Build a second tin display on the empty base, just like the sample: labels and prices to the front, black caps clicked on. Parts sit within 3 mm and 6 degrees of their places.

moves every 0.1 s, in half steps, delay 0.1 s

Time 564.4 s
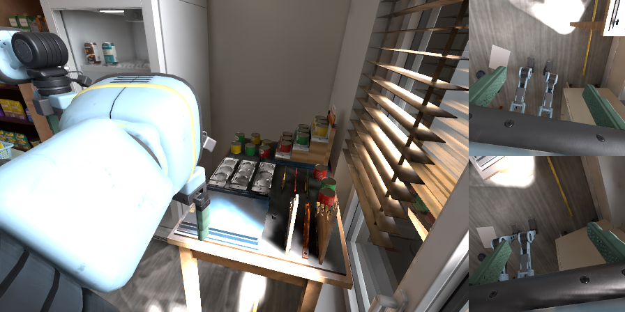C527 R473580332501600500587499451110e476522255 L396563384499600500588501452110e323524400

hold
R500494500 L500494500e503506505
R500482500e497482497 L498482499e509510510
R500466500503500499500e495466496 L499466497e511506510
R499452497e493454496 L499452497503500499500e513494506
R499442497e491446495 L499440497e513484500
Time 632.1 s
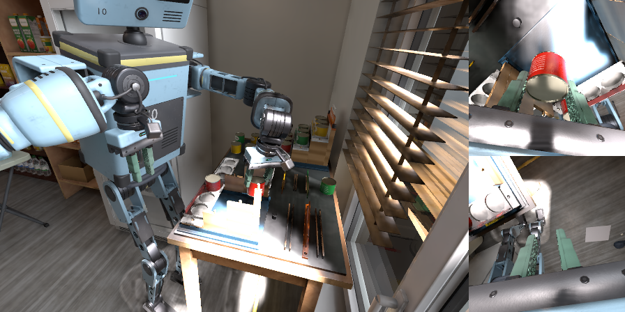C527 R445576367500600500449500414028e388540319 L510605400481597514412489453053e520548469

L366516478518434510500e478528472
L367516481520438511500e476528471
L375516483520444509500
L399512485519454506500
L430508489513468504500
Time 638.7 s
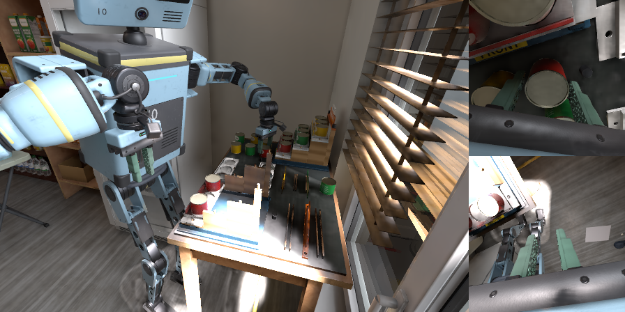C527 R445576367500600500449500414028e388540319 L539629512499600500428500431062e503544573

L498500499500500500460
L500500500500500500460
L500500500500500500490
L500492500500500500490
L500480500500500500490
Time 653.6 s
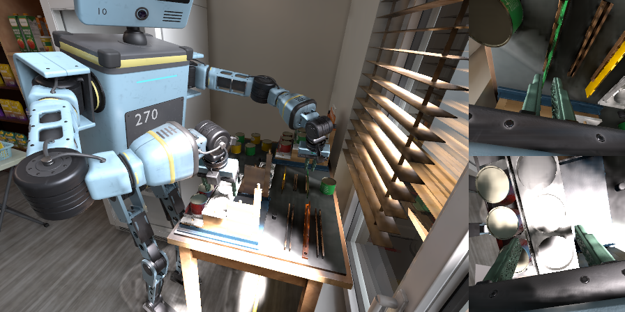C527 R489606392509596528596500471077e423556331 L579622457509595530404500528014e530549500

R432496425481502506500
R423506409477500507500e428474463
R424514401477500507500e422474468
R431524399478500508500e422484474
R439532404479500506500e429492480
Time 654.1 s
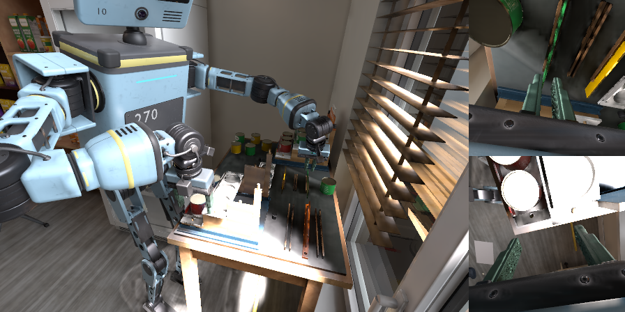C527 R470608368503600509595500470077e404550322 L579622456509595530404500529014e530549500

R453534425484498505500
R468526449490498505500
R485514476495498503500
hold
R500500500
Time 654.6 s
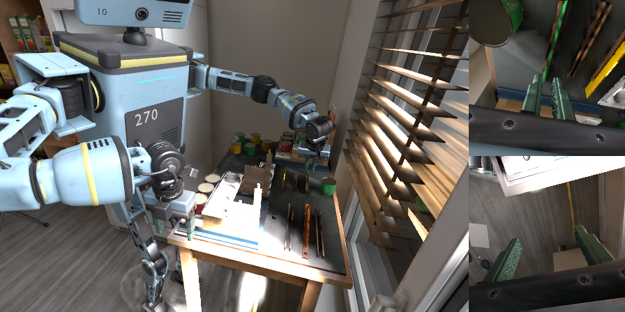C527 R462614357500600500596500471077e395550320 L579622457509595530404500528014e530550500

R500500500
L500504500
L502518501
L502534501
L500540500502500501500
L501536498
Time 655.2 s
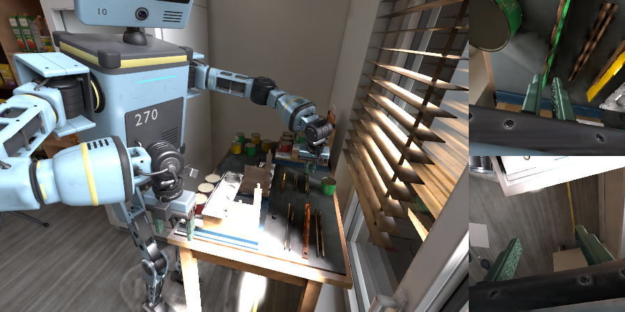C527 R462614357500600500596500471077e395550320 L579627457508595530404500528014e529553498

L501524498
L500514500
L500506500
hold
hold
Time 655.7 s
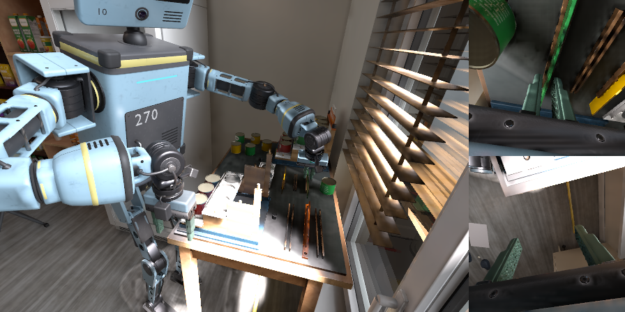C527 R462614357500600500596500471077e395550320 L579632456508595530404499528014e529555496

L500500500500500500486
hold
hold
hold
L500498500
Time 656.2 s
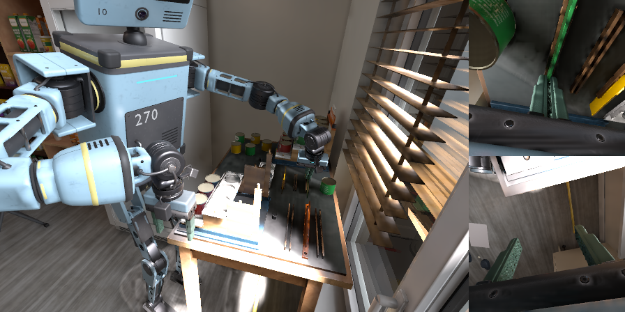C527 R462614357500600500596500471077e395550320 L579632456508595530404499528002e529555496

L500488500
L500474500e504478508
L500460500
L500454500
L500470500
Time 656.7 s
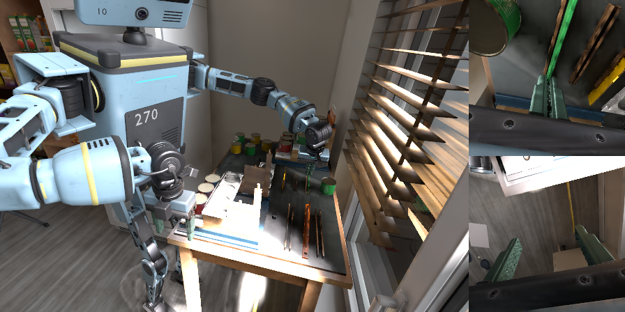C527 R462614357500600500596500471077e395550320 L579624456509595530404500529002e530550498

hold
hold
L472488503499500497500
L439472511
L417460521497500497500
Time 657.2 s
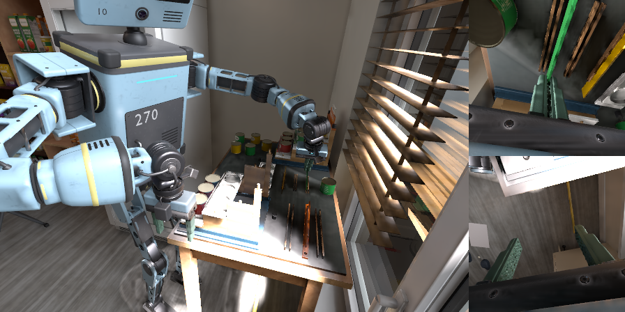C527 R462614356500600500596500471077e395550320 L573620457510595530404501529002e531547506

L404458523497500497500e504468575
L394452526499500497500
L385450527499500497500
L380448525499500497500
L379450523499500497500
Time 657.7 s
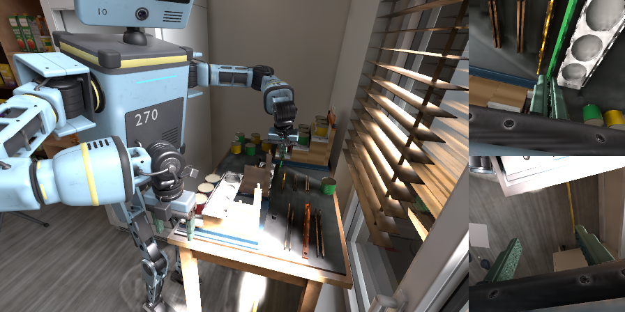C527 R462614357500600500596500471077e395550320 L544608464515595527405506529002e531540524

L377456509497498495500e497480516
L375464494496498494500e503482486
L378472468496498492500
L386482443496498492500e510492402
L402490414496500492500e503476370
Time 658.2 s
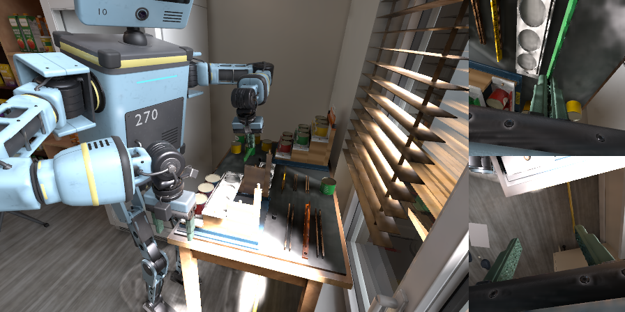C527 R462614357500600500596500471077e395550320 L512599459521595523405515528002e532537516

L419500397496500494500e492482354
L433508385496498494500e481500356
L446512378496498494500
L452512378496500494500
L453518381495500496500
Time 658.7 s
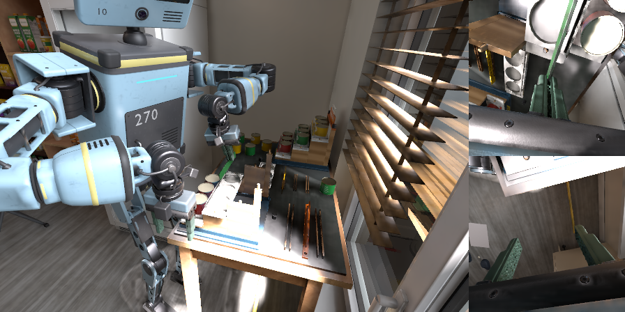C527 R462614357500600500596500471077e395550320 L495600429527594521406521526002e525536478

L460516400495500496500
L469514428
L482508460497500497500
hold
hold
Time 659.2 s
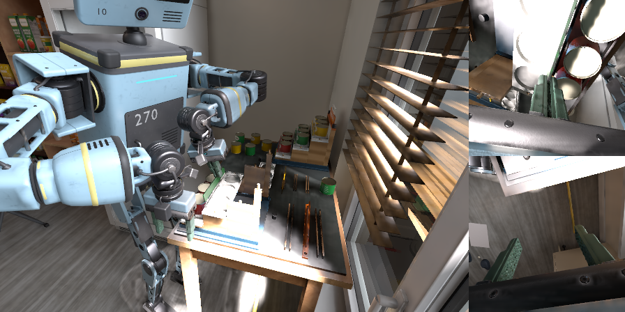C527 R462614357500600500596500471077e395550320 L488603412530594519407525526002e517539463

hold
L500508500502502501500
L500514500
L502516501
L501514503
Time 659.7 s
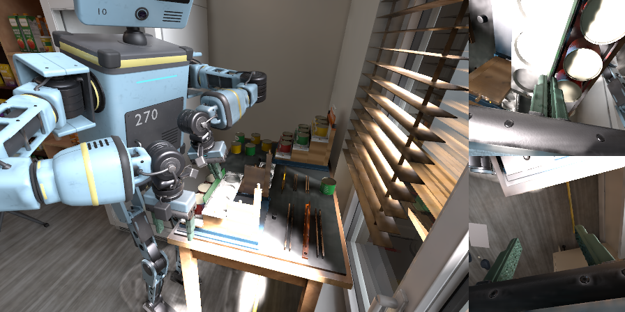C527 R462614357500600500596500471077e395550320 L488606412530594519407524527002e517541463

L500510506
L499508510
L498508512501500504500
L500506513502500507500
L503502509503500516500e511500518
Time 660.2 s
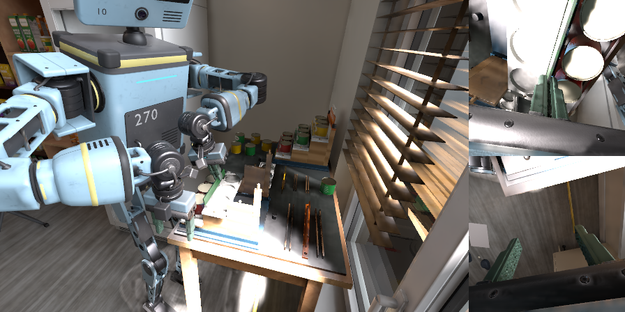C527 R462614357500600500596500471077e395550320 L488607414528594520406522527002e518542464

L504502506506500525500
L507502504508500528500
L507504504509502522500
L506504502508500513500
L503506499507500504500
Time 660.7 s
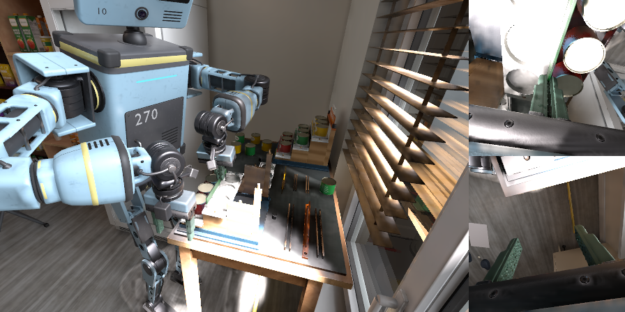C527 R462614357500600500596500471077e395550321 L490608415509596527404501528002e520544468

L499506497506500500500
L499506497507500498500
L498504499
hold
hold
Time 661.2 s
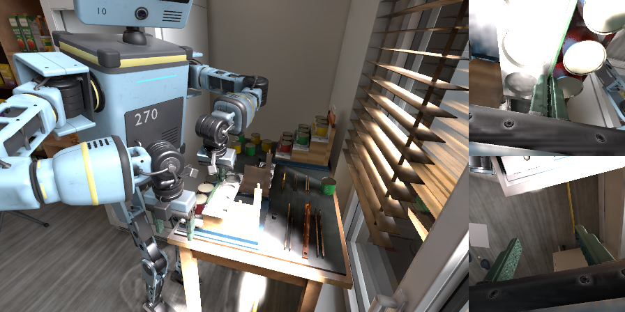C527 R462614357500600500596500471077e395550321 L489609415509595530404500528002e518545466

L500504500502500501512
hold
hold
hold
L500496500
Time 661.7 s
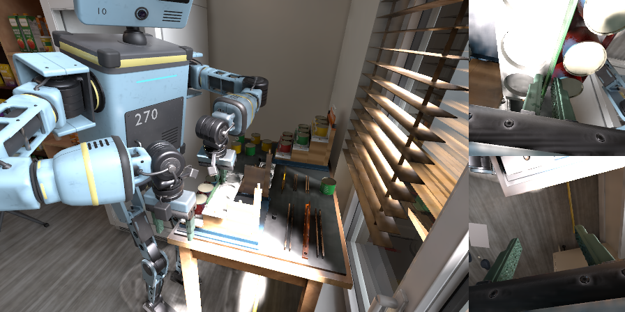C527 R462614357500600500596500471077e395550321 L489609415509595531404500528014e518545466

L500480500
L503462499
L520466498497496497500
L542478495494490494500
L577486490489480490500
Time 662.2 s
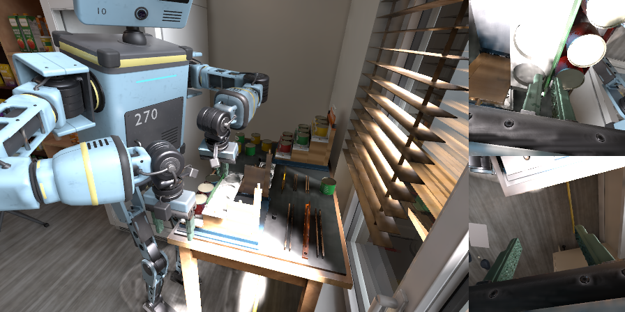C527 R462614357500600500596500471077e395550321 L494603414510595529403503525014e520541468

L608490486485470487540e520480534
L627496488482462484540
L632498491479454480540
L635504499477448482527
L634510509474442483500
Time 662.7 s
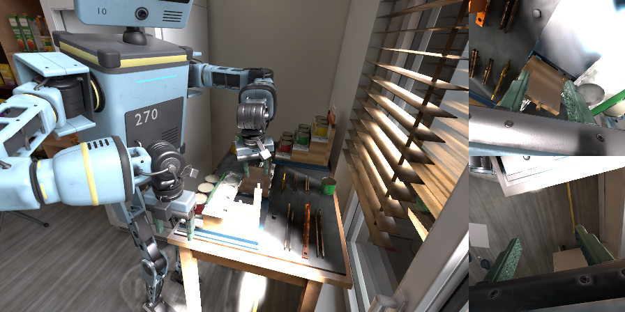C527 R462614357500600500596500471077e395550321 L526601412516597517403518485062e525539478

L632520521473438485500e520510553
L629528531472436484500e518514554
L626534538471438486500e514522558
L622532545470440488500e513524557
L620532551472446490500e509524554
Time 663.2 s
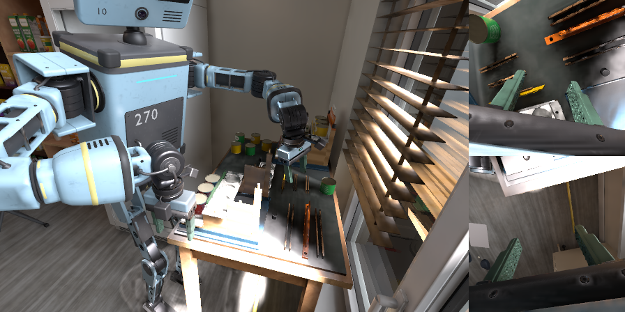C527 R462614357500600500596500471077e395550320 L561608420522597503430518430062e530544493

L619528555473450493500e508524547
L617524554473456493500e502522537
L609526553477462494500e500522525
L587520544482472496500
L559520530488482498500
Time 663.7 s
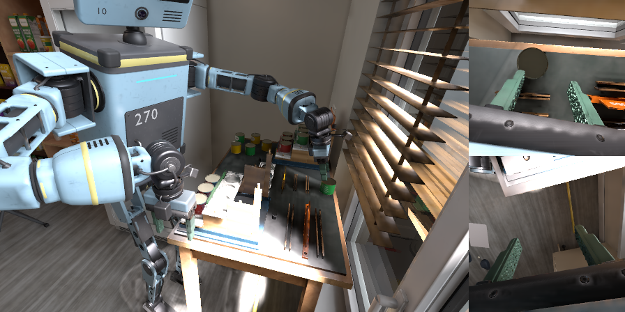C527 R462614357500600500596500471077e395550321 L590615435528596491462503407062e530549501

L529510514492492499500
hold
L500500500
hold
L501504498
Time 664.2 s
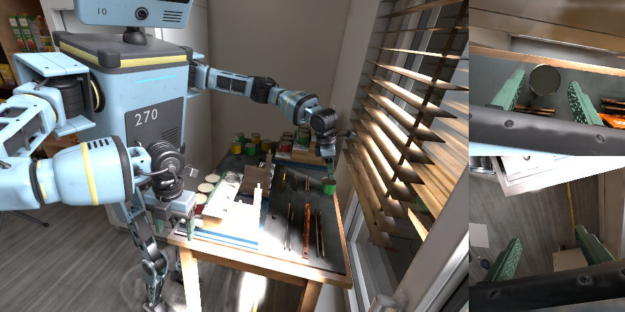C527 R462614357500600500596500471077e395550320 L594616436529595489466499406062e530550501

L498522499503500499500
L496540501
L497550501502502501500
L500544500
L500532500
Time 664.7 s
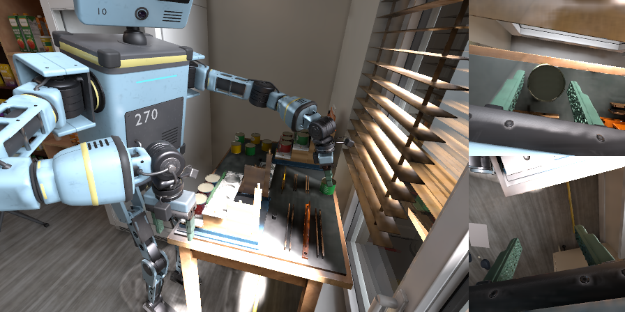C527 R462614357500600500596500471077e395550320 L594626436529595490465501406062e529555498

L500518500
L500508500
hold
hold
L500500500500500500460
L500500500500500500460
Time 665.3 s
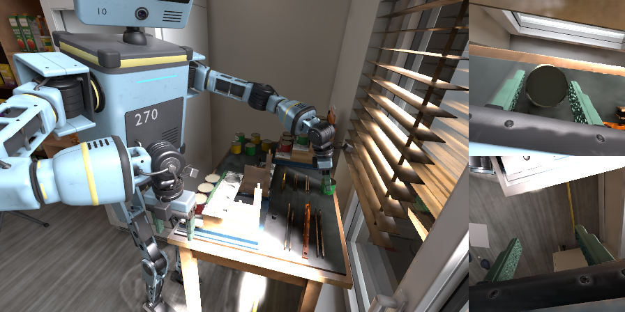C527 R462614357500600500596500471077e395550320 L594628436529595490465501406062e528557498

L500500500500500500460
L500500500500500500490
L500498500500500500490
L500488500500500500490
L500474500
L500458500
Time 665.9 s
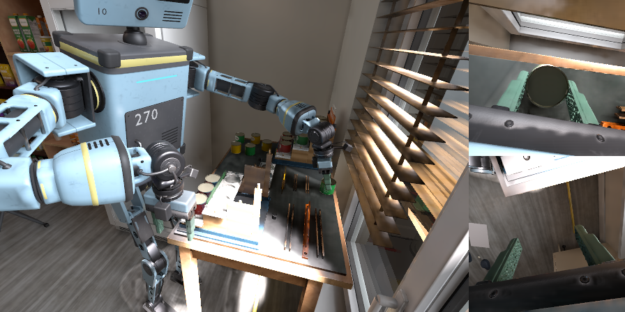C527 R462614357500600500596500471077e395550320 L594627436529595490465501406053e529556498

L499452502e508472513
L500466500e506478508
Le501492503
hold
hold
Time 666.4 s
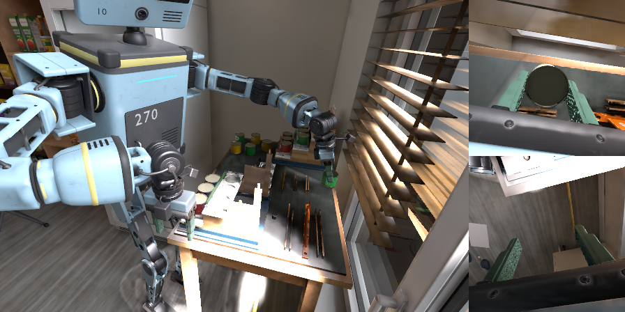C527 R462614357500600500596500471077e395550320 L593619436529595490465501406053e530552500

L483490488504514501500
L463480477509532503500
L446472465517550506500
L434470459519560506500
L427468452519566506500
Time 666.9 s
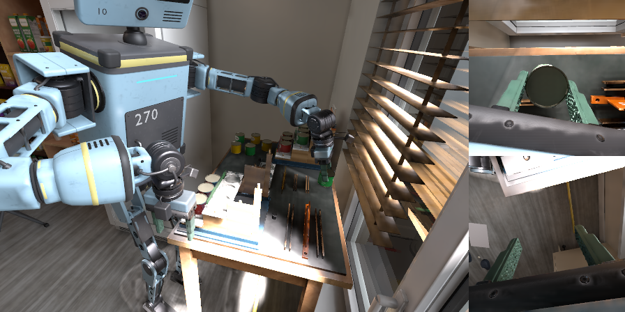C527 R462614357500600500596500471077e395550320 L585615431523597491440507420053e530549498

L427468454519570506500e498474474
L427470454519572506500e498474470
L426472456516570508500e496480467
L426478456516570510500e495488465
L429476459513572511500e491486463
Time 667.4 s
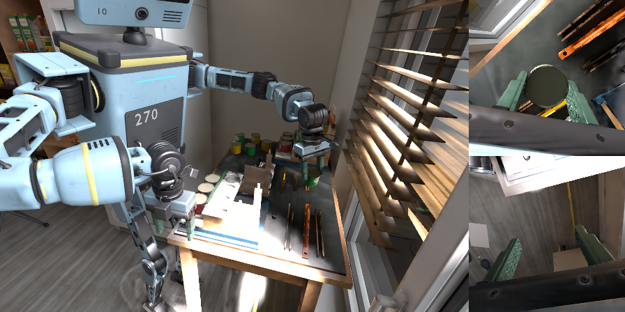C527 R462614357500600500596500471077e395550320 L565607419513599496404511475053e529543491

L428482463513572511500e491490463
L429480466511572510500e489490465
L428488470510572514500e491496465
L433484473508572515500e489494469
L433488480508572515500e490498473
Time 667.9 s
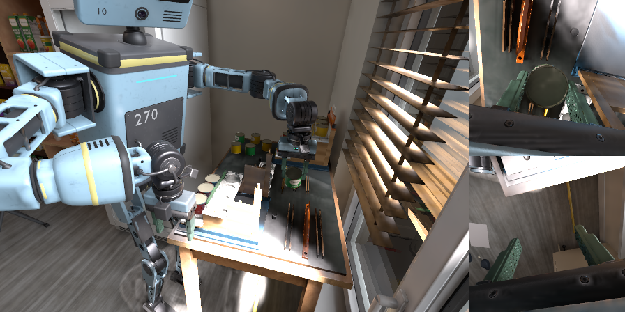C527 R462614357500600500596500471077e395550320 L546602409501600503409499542053e526541481

L434484484505570516500e491496478
L434488490503570518500e493500483
L436488495500572519500e495502490
L436490502499572521500e496504492
L434492507497570522500e499506497
